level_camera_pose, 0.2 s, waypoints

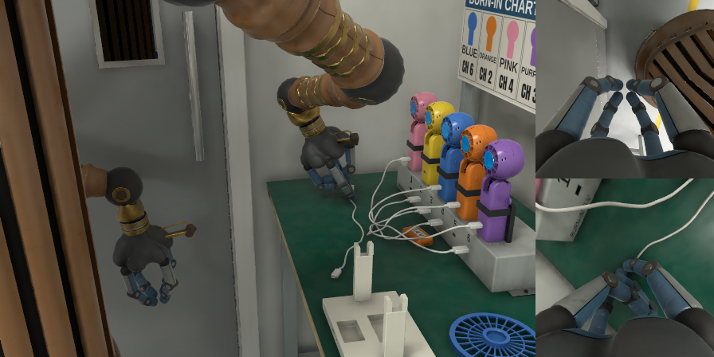R 184 567 1282, 47 88 -1, -88 47 2, 0, tips 0 35 114, 10 -1 179, -1 -7 139, -9 1 179. L -275 716 1074, 13 99 9, 82 -6 -57, 16, tips 0 18 179, 18 0 178, 0 -18 179, -17 0 178. Base. Camera 1386, -1 38 93, 100 4 0
R546642571547588499412547502000t500500500i500500500m500500500r500500500 L431679519513599509582494443016t500500500i500500500m500500500r500500500 B500500500

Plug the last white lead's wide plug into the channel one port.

R538642571545590501411545497000t500499505i503507502m501494491r496507502 L431679519513599509582495443016
